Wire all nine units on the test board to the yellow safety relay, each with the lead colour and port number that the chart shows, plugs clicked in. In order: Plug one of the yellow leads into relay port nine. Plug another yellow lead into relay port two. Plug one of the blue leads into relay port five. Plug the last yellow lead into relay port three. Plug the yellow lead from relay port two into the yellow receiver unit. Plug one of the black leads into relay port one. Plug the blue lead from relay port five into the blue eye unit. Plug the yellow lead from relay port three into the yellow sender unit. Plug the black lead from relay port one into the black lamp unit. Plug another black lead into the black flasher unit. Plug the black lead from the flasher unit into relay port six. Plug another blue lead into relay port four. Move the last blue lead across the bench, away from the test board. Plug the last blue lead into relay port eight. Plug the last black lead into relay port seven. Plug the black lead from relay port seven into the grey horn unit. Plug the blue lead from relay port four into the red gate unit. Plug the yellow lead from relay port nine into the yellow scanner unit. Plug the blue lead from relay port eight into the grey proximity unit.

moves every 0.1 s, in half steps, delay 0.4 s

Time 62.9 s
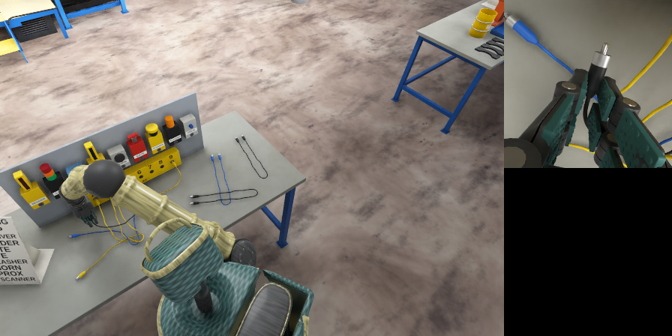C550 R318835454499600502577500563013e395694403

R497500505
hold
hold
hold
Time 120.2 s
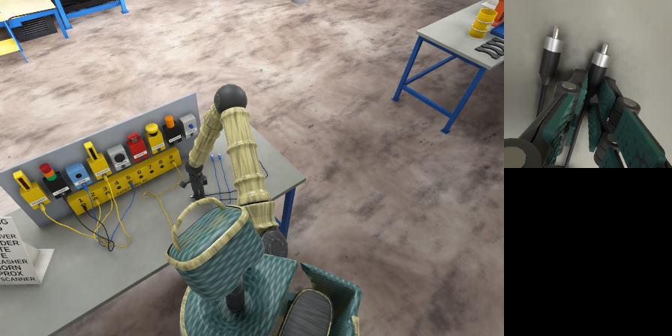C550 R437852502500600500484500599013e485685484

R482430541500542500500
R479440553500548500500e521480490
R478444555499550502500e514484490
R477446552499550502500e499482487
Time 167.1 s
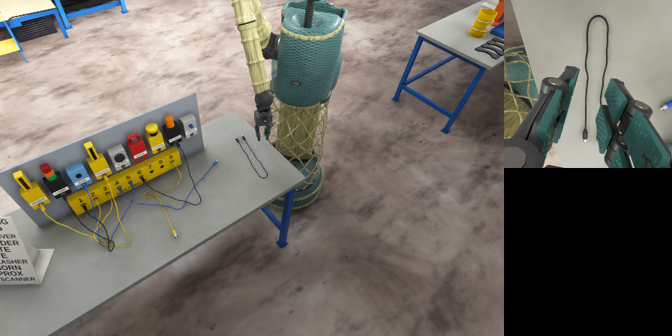C550 R519796556500600500402500480030e490637613

hold
hold
B500500498
B500500486
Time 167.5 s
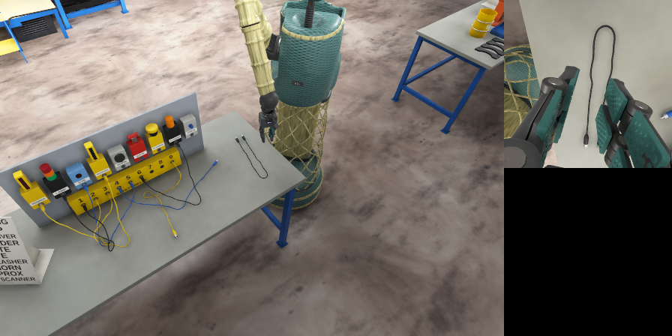C550 R523796554500600500403500476030e492637610

B501500469
B501500458
R496500502 B501500458
B501500471
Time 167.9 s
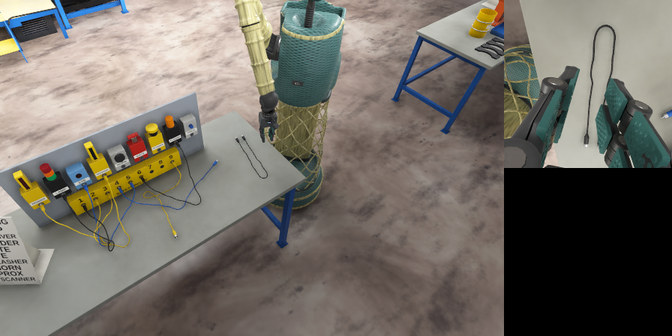C550 R523796555500600500403500477030e492637610

hold
R505500496
hold
hold
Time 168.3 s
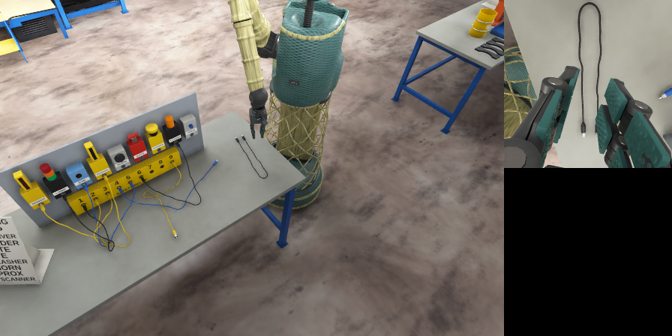C550 R510796561500600500401500487030e485637620

hold
R486506510500498500500
R468516522500496500500
R443530541500492500500
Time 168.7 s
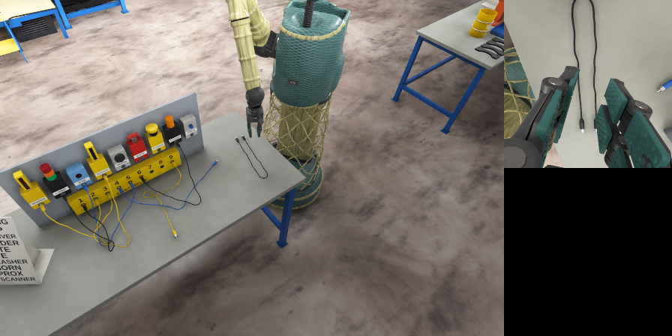C550 R508796562500600500401500489030e484637622

R422542556500488500500
R408548566500486500500
R401550571500486500500e444518515
R399548574499484502500e444518515
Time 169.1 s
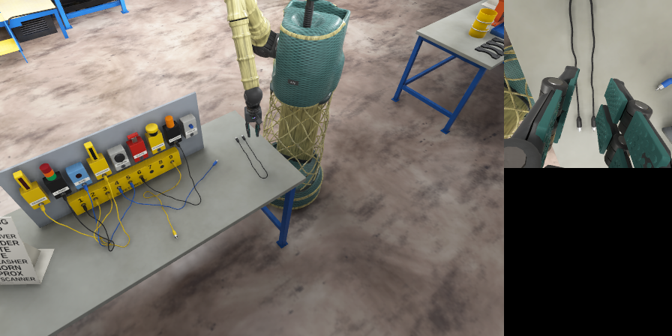C550 R504798565500600500401500488030e482637622

R400546577499484502500e447518515
R403542579501484503500e452516518
R405538583501484503500e454518522
R409532588501482503500e454514529
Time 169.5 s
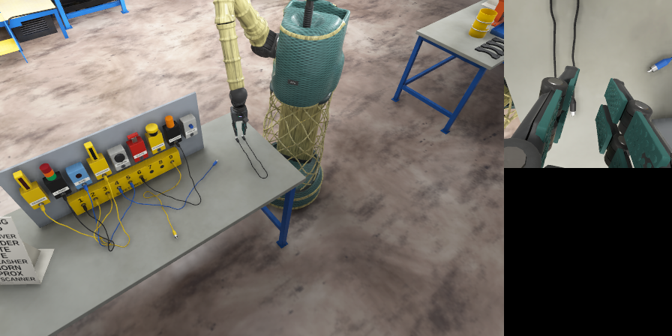C550 R485808578501600500402501478030e470640625

R413528593501482503500e455512535
R415524597501482503500e458510541
R415520594501480503500e454512551
R406520582502474501500e430520578
